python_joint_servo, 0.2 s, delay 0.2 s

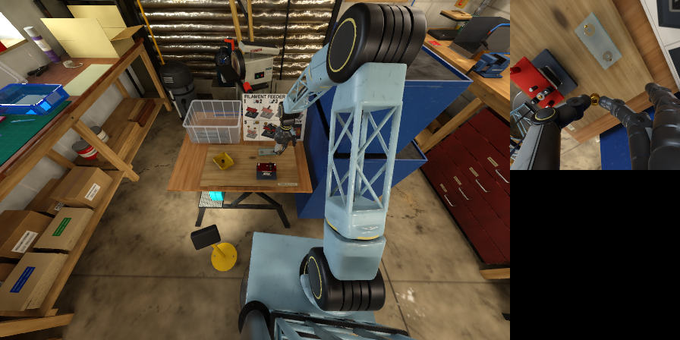R joints -7 37 7 107 -7 36 51, 687 129 119, 1 0 -100, 83 -56 1, 11, tips 0 -19 175, 30 94 176, 0 16 177, -30 95 177. Torso joints 479. Camera 12 211 870, 57 6 -82, 11 -99 0
arm.servo_j([-0.114, 0.644, 0.115, 1.873, -0.123, 0.625, 0.896])
arm.gripper.move(0.011)
arm.move_thumb(0.000, -0.019, 0.175)
arm.move_index(0.030, 0.094, 0.176)
arm.move_middle(0.000, 0.016, 0.177)
arm.move_ring(-0.030, 0.095, 0.177)
torso.move(0.479)

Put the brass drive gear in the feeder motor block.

arm.servo_j([-0.116, 0.508, 0.271, 2.027, -0.226, 0.634, 0.662])
arm.gripper.move(0.000)
arm.move_thumb(0.000, -0.002, 0.168)
arm.move_index(0.030, 0.095, 0.176)
arm.move_middle(0.000, -0.009, 0.165)
